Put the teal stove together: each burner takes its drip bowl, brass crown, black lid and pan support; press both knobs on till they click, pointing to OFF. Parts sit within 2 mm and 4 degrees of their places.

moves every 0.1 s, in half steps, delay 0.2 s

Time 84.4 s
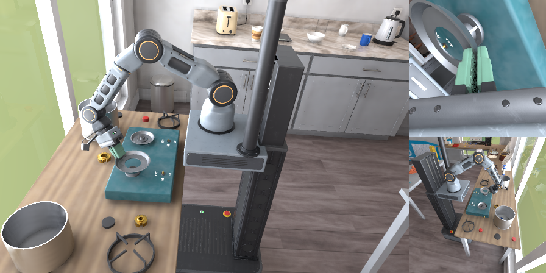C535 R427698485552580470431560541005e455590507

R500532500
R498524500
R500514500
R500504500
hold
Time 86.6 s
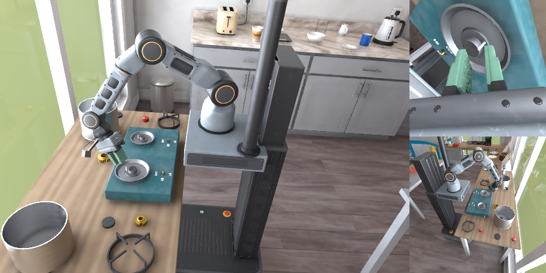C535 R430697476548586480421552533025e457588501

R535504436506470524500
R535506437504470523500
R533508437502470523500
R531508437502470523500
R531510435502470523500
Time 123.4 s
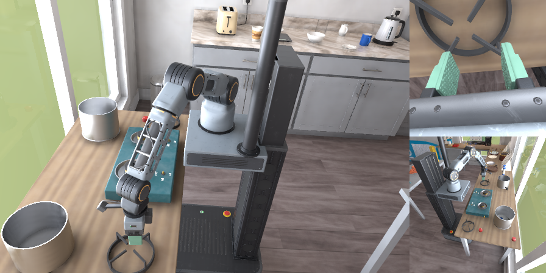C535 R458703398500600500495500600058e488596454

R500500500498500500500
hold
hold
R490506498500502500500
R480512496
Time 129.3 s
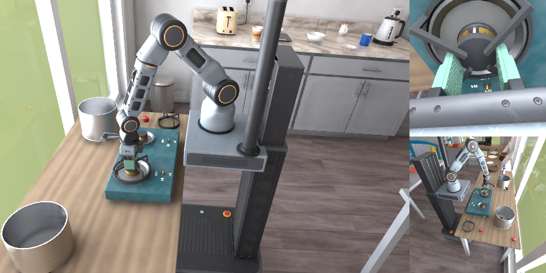C535 R439699478500600500502500600046e473573494

hold
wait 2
R500500500500500500514
R500500500500500500511
hold
hold
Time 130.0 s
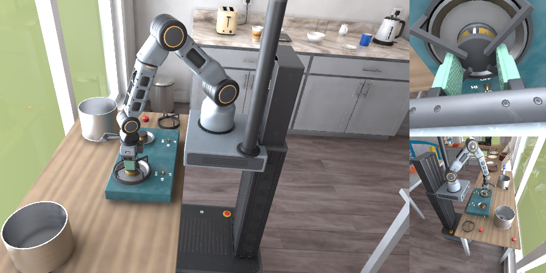C535 R439700478500600500502500600046e473573493

hold
hold
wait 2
R501478504
R500458512
R501458547500502500500
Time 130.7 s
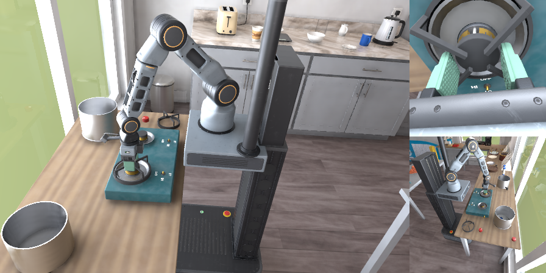C535 R439700478500600500502500600057e473573493

R502474584500504500500
R503488609500504500500
R504496615500506500500
R508504618500506500500
R509508620500506500500
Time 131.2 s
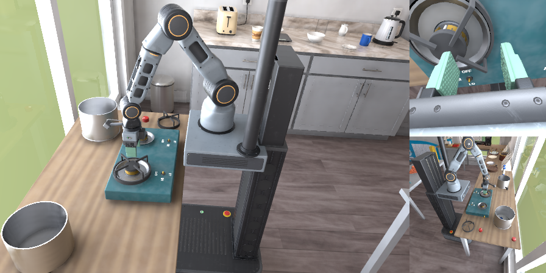C535 R439692493500600499504501600057e477566503

R513508619502506500500
R518508616502506500500
R522506614502506500500
R527508613500508498500
R531510614500508498500
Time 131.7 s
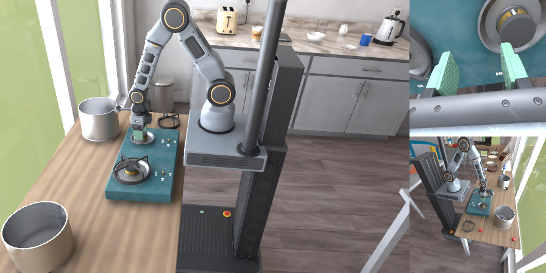C535 R442693523500600499509501600057e477566520

R535512613502506500500
R539510612502506500500
R544510608502506500500
R544508607502508500500
R547508603
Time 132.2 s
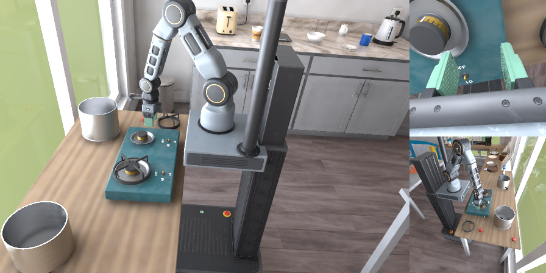C535 R450696552500600498515502599057e480567537

R551510602500506498500
R553512602500506498500
R552516598502506498500
R550522587502504500500
R540526567
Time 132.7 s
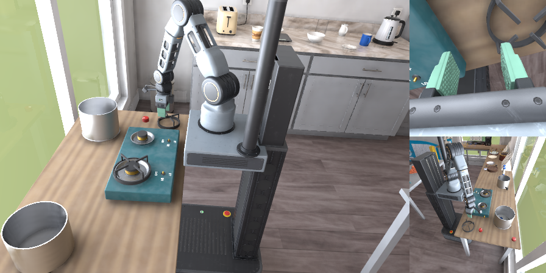C535 R463698579500600498521502598057e487570554

R526526546
R512518523
hold
hold
hold
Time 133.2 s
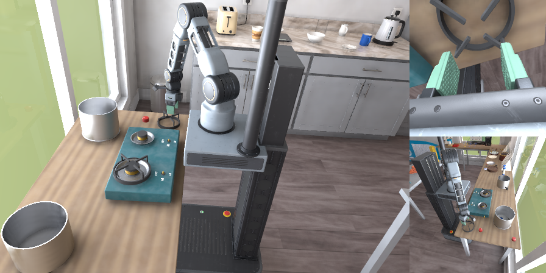C535 R471704594500600498522502597057e491576564

R490504500500502498500
R481510502
R475524505500502500500
R476534506
R485536503
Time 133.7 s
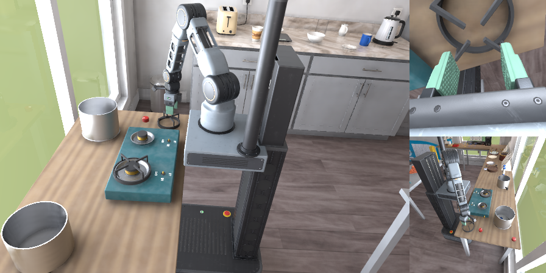C535 R469704594500600499523501597057e489577565

R494532501
R500528500
R500522500
R500512500
hold
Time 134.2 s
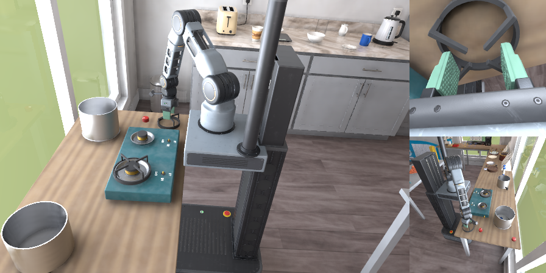C535 R466713595500600499524501597057e485584568

hold
R500500500500500500477
hold
hold
hold
hold
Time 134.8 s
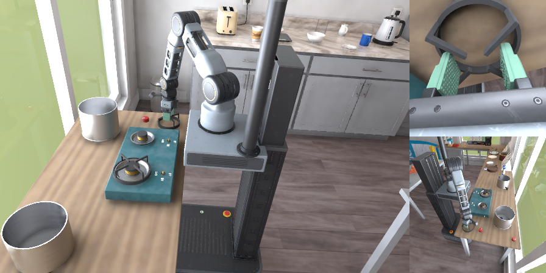C535 R466715595500600499524501597051e484585569

hold
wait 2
R500480500
R500458498
R493434484
R485420464500498500500
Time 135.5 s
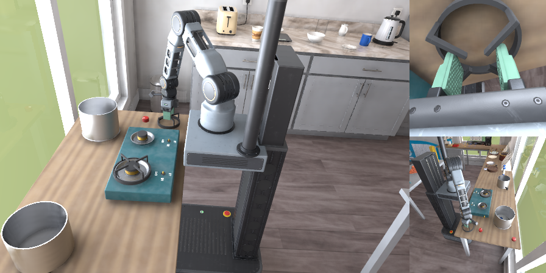C535 R466712595500600499524501597046e484584569

R471422439500494500500
R463432419500492500500
R457448406500490500500
R456456400498488500500
R457462396498488500500
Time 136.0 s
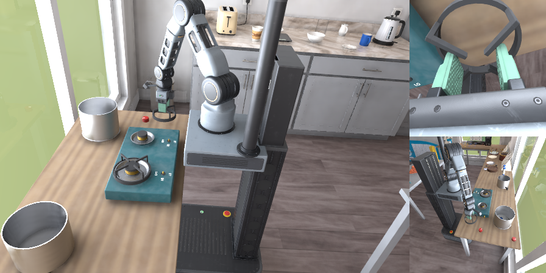C535 R460694581500600500520500598046e487570554

R453466395500488500500
R454470393500488500500
R454474393498486500500
R455480395498488502500
R458486402498490502500
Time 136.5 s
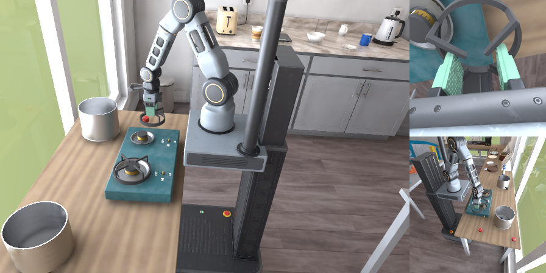C535 R449685554501600500509500600046e487562536

R466500422
R475510448500496500500
R487510475
hold
hold
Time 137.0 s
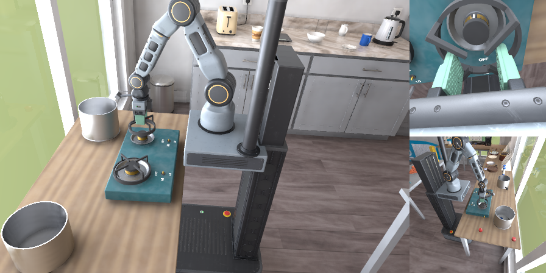C535 R440685534501600499502501600046e484562525

hold
R502510500
R504520503
R502534502
R500540502
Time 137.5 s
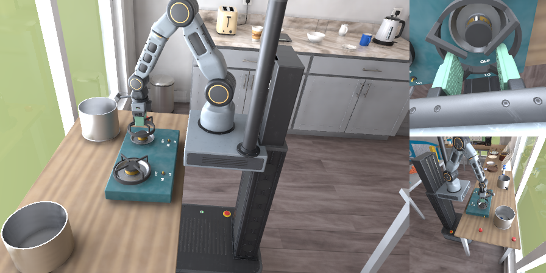C535 R440686534500600499502501600046e483562525

R500540500
R500532500
R500524500
R500518500
R500518500500500502500
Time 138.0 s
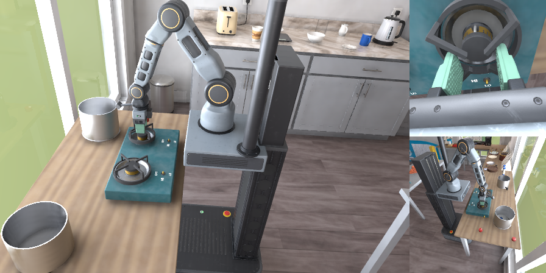C535 R440696534500600499502501600046e475568526

R498524500
R500514500
hold
hold
hold
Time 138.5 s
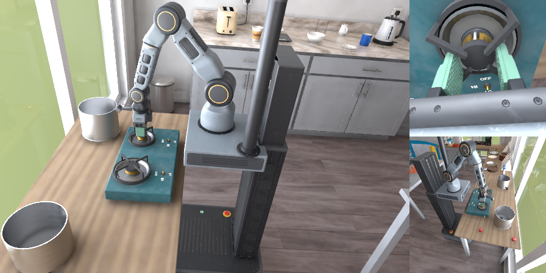C535 R440700534500600499502501600046e471571527

R500502500500500500514
R500502500500500500511
hold
hold
hold
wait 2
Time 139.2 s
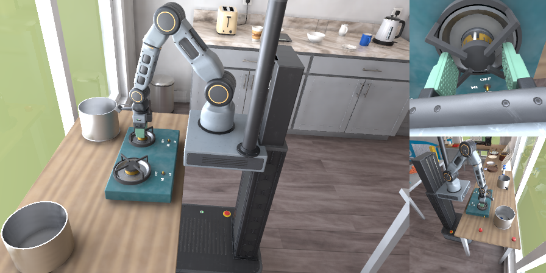C535 R440700534500600499502501600060e471571527

hold
R500480500
R497462506500500500495
R485460536
R470470570
R462482592500498500500
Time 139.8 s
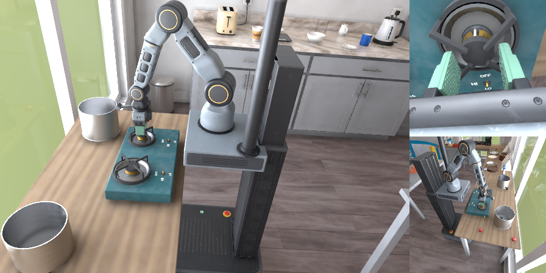C535 R440696535500600499502501600052e474568527

R461492596
R461500596500498500500
R458506598
R460508598500498500500
R461506594502498500500
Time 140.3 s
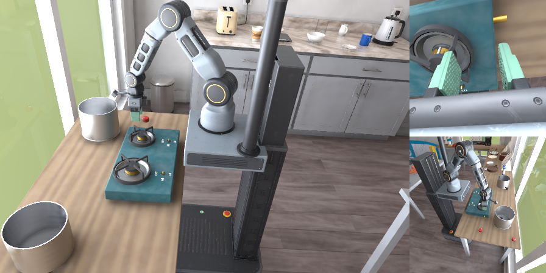C535 R431692556500600498501502600052e474571537

R459506594502498500500
R457508595502498500500
R456510597502498500500
R456512597502498500500
R457516594500498500500
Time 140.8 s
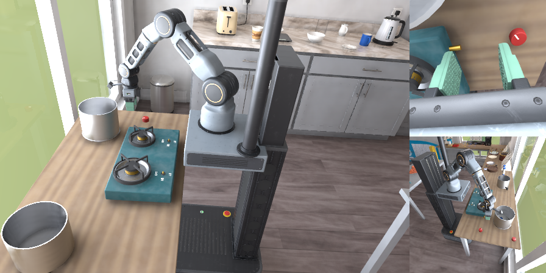C535 R420694581500600499499501600052e469582550

R463520586500498500500
R473524564
R482524539
R491516517
hold
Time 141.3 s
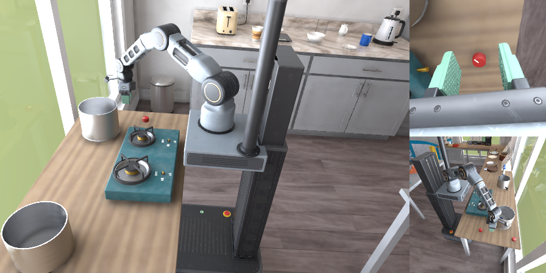C535 R410698603501600498498502600052e465599561

hold
hold
R500500500 B501500501
B508500501
B520500500
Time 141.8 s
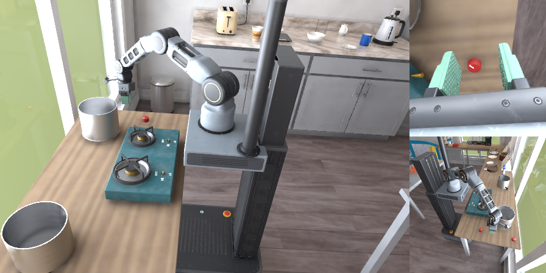C535 R409700605500600499498501600052e464602562

B535500500
B548500500
B557500501
B561500500
B561500500
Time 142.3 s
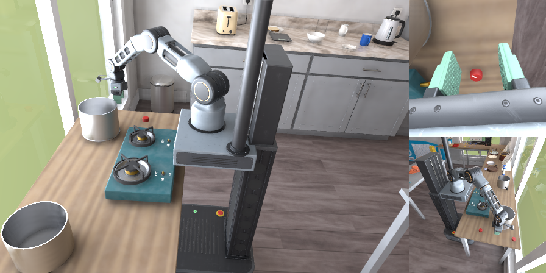C535 R396700606500600499498501600052e451602562

B558500500
R502500500 B551500500
B539500500
B525500500
hold
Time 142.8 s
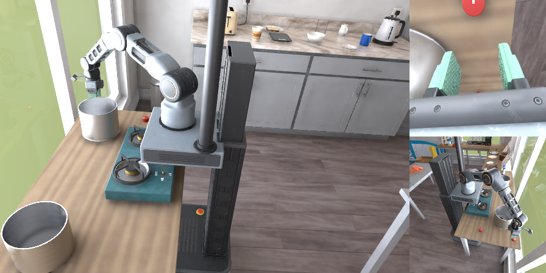C535 R366700607500600499498501600052e421602564

hold
hold
hold
hold
hold
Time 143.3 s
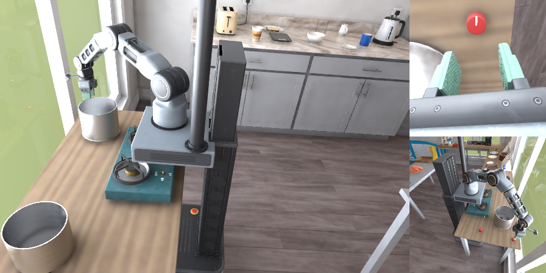C535 R360700608500600499498501600052e415602564

R500502500
R496520499
R494540499
R494552499
R498550500
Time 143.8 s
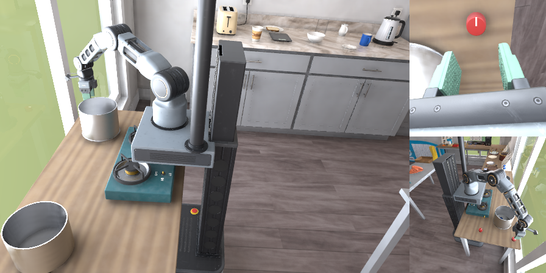C535 R360701608500600499498501600052e415603564

R500532500
R500512500
hold
hold
R498514500500502500500
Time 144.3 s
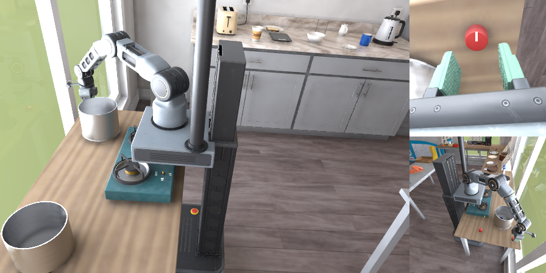C535 R359711607500600499498501600052e413610565

R498530498
R498546498500502500500
R500548498
R500542498500502500500
R498528500
R498514500
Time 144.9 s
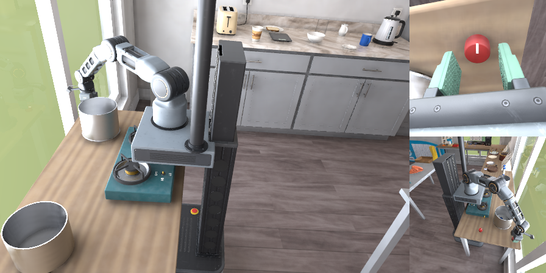C535 R359719607500600499499501600052e412616566

hold
R500500500
hold
R500500500500500500472
hold
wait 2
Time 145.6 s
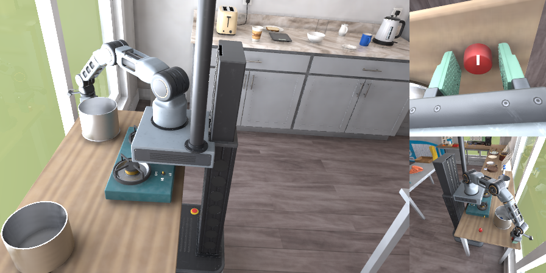C535 R359723607500600499500501600052e411620566

hold
hold
hold
hold
R500484500
R500464500
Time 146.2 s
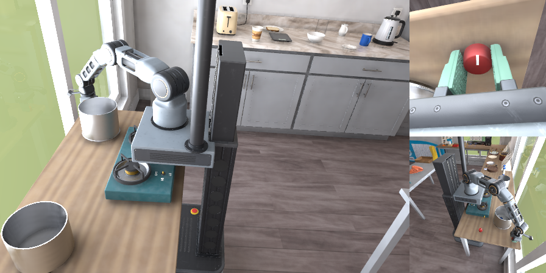C535 R359723607500600499500501600035e411620566

R500438500
R504420501
R502404498
R503400496
R504400493
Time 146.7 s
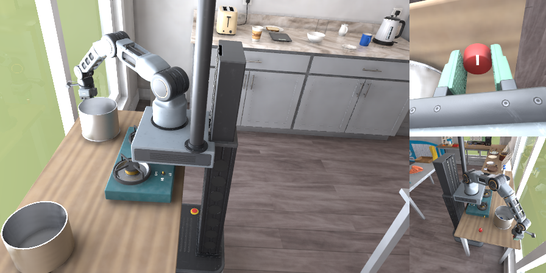C535 R359709607500600499500501600035e413610565

R508402489500502500500
R514410478500506500500
R520424469500510498500
R523446468498510498500
R522466472498508500500
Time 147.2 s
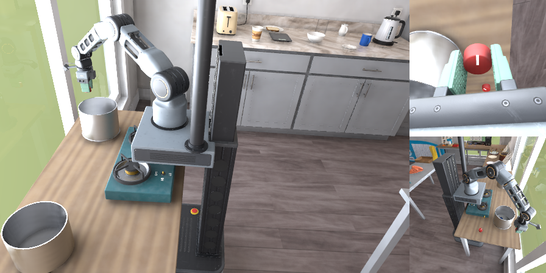C535 R361684604500600499503501600035e418591560

R513486484
R505496495
hold
hold
B500500501
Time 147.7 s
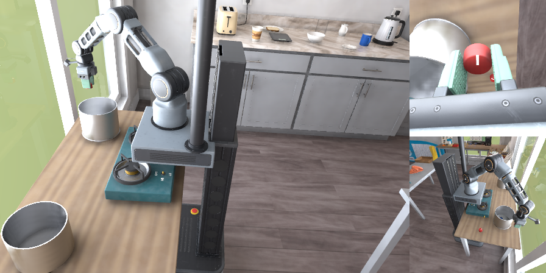C535 R365678599500600499507501600035e422582556

B495500505
B486500512
R502498498 B474500522
B464499531
R500498498 B455498540
B447498546
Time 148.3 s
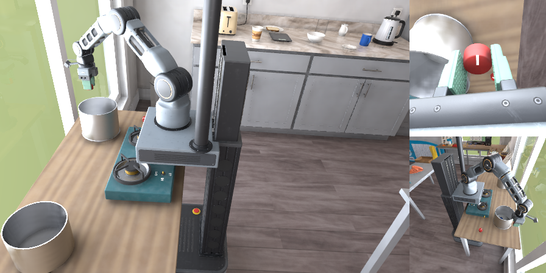C535 R368678595500600499504501600035e427582554

B440497549
R502500500 B434497554
B431496558
R500500498 B428496559
B428496559
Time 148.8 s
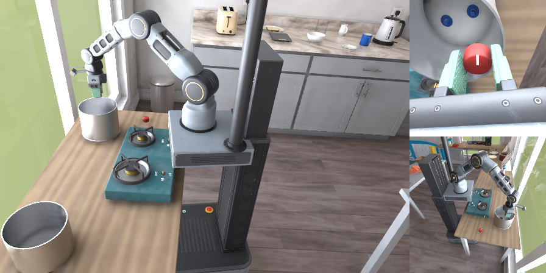C535 R385678575500600499487501599035e449582544

B430496557
B434497555
B439497551
B446497545
B453498539
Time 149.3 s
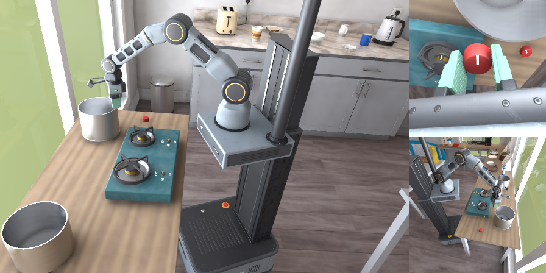C535 R411678554500600499467501594035e481582538

R498500502 B463499529
B473499520
B484499514
R498502500
hold
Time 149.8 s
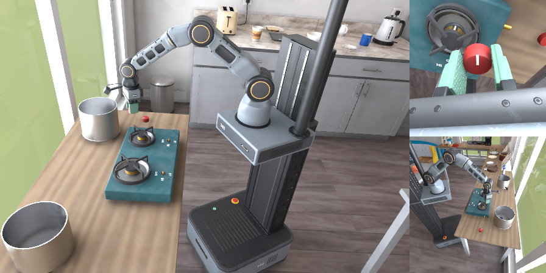C535 R430678545500600499455501589035e501582537

hold
hold
R522510494500504500500 B500500500
R541522488500508500500
R569534479500514500500
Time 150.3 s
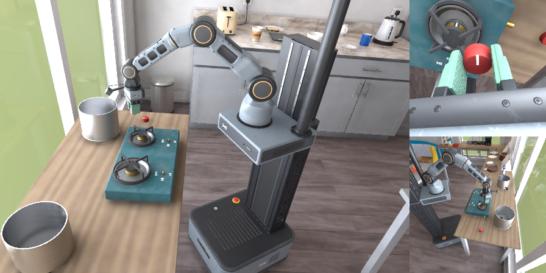C535 R431678544501600499454501589035e502582538

R589542473500518500500
R600548469500522500500
R602548469500526500500
R600548469500526498500
R593544471500522498500
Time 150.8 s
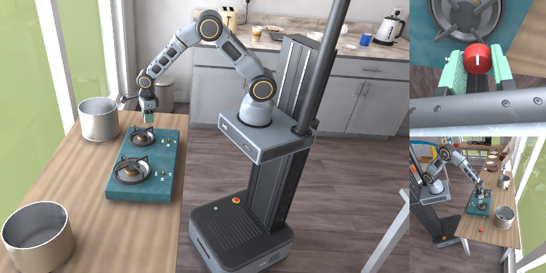C535 R449687539500600499466501594035e508576535

R574536476500514500500
R552528484500510500500
R526516491
hold
hold
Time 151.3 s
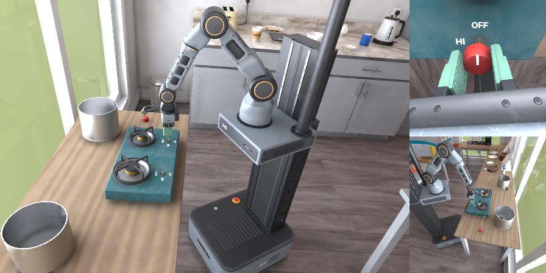C535 R470698533500600499483501599035e511573532

hold
R499510506
R500520510
R500528508
R501528504
R502526502
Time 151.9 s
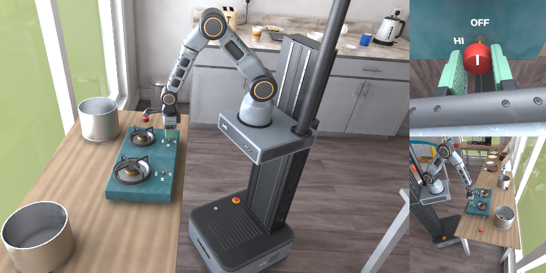C535 R471700533501600499483501599035e509574532

R500522500
R500520500
R502520500
R502512500
hold
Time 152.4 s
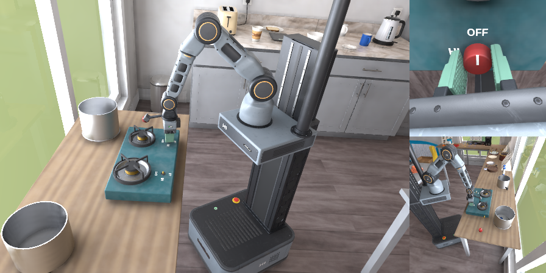C535 R471707534500600499483501599035e505579533

hold
R504502501
R504496501
hold
hold
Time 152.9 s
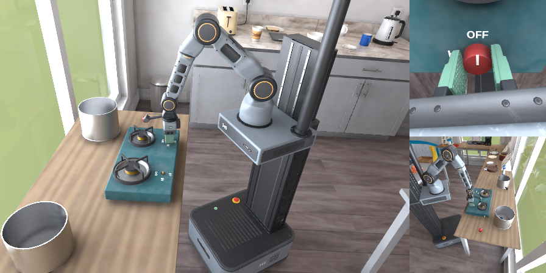C535 R471707534500600499483501599035e505579533

hold
R504496501500500498514
R504496501500500498513
hold
hold
R500496500
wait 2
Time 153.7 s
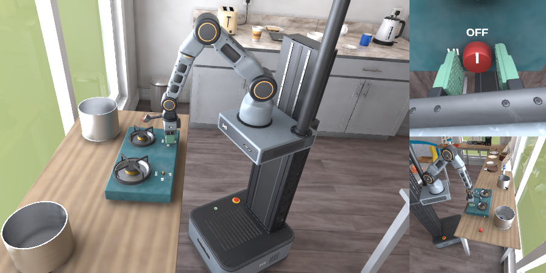C535 R472707534501600499483501599048e505579533

hold
R500478502
R494456509500498500504
R476450540500496502500
R459462574498492500500
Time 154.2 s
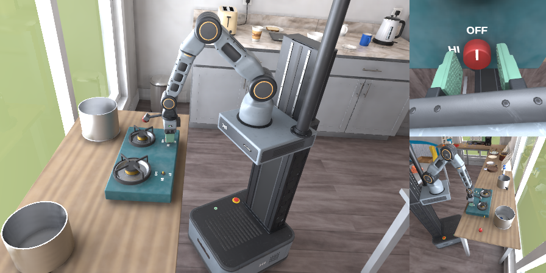C535 R471704534501600499483501599048e506578533

R447486596498488500500
R445506601500486500500
R447520602502484500500
R448526600502484500500
R445528601502484500500
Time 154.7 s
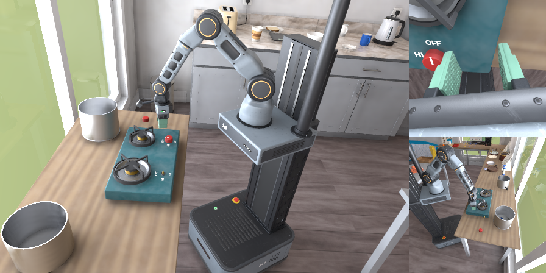C535 R460699554500600498474502597052e507577543

R445528601500484500500
R445528601500484500500
R446528599502484500500
R446528597502486500500
R450528590502488500500
